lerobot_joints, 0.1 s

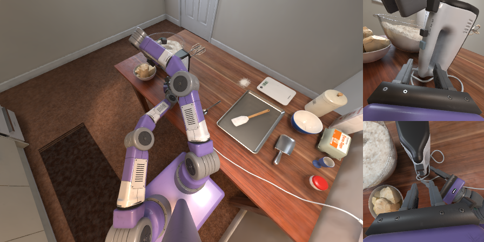R joints 20 45 36 47 107 -97 93, 563 -416 175, -1 -47 -88, -100 3 0, 29. L joints -39 91 29 47 19 -28 120, 543 -459 67, 70 -70 -15, -71 -71 0, 53. Torso joints 19. Camera 17 -45 690, 35 -33 -88, -69 -72 0
{"right_j1.pos": 20.2, "right_j2.pos": 45.1, "right_j3.pos": 36.4, "right_j4.pos": 47.0, "right_j5.pos": 107.0, "right_j6.pos": -97.3, "right_j7.pos": 92.6, "right_grip.pos": 31, "left_j1.pos": -39.0, "left_j2.pos": 90.8, "left_j3.pos": 28.9, "left_j4.pos": 46.7, "left_j5.pos": 18.8, "left_j6.pos": -27.8, "left_j7.pos": 120.3, "left_grip.pos": 56, "t1.pos": 19.2}

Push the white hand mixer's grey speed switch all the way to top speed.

{"right_j1.pos": 20.2, "right_j2.pos": 45.1, "right_j3.pos": 36.4, "right_j4.pos": 47.1, "right_j5.pos": 107.0, "right_j6.pos": -97.3, "right_j7.pos": 92.6, "right_grip.pos": 31, "left_j1.pos": -41.0, "left_j2.pos": 97.2, "left_j3.pos": 30.2, "left_j4.pos": 34.6, "left_j5.pos": 13.8, "left_j6.pos": -24.1, "left_j7.pos": 122.6, "left_grip.pos": 56, "t1.pos": 19.2}
